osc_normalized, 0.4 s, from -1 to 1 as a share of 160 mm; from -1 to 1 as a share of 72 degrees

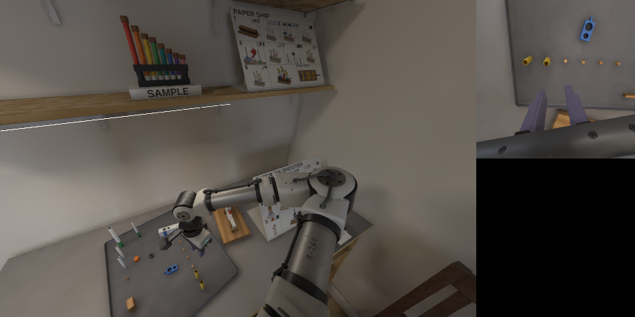R 570 141 131, 1 0 -100, 58 82 1, 28. Base. Head 0 31. Camera 260 0 697, 85 0 -52, 0 -100 0

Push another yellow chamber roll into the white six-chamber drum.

[-0.189, 0.059, -0.244, -0.006, 0.000, 0.074, 0.49, 0.000, 0.000, 0.000, 0.000, 0.000]
